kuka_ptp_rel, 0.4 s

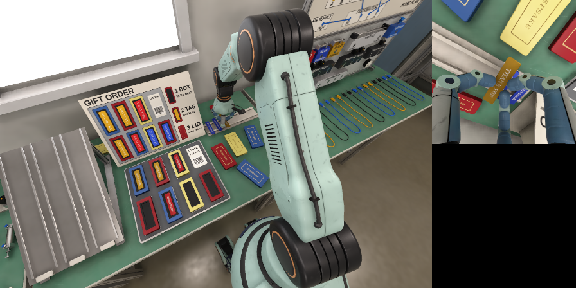R joints 12 38 92 2 42 -103, 518 -120 875, 0 -1 -100, 1 100 -1, 18, tips 0 -22 133, 11 8 131, -12 8 131. Torso joints 278. Base. Head -28 56. Camera 35 176 1516, 49 -26 -83, -47 -88 0

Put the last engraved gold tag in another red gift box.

PTP_REL {A1 -5.10, A2 -7.27, A3 14.33, A4 -4.41, A5 -7.25, A6 8.63}
GRIP(15.9)
SET_thumb({thumb_x 0.0, thumb_y -2.0, thumb_z 0.8})
SET_index({index_x 2.1, index_y 1.1, index_z 1.0})
SET_middle({middle_x -2.3, middle_y 1.1, middle_z 1.0})
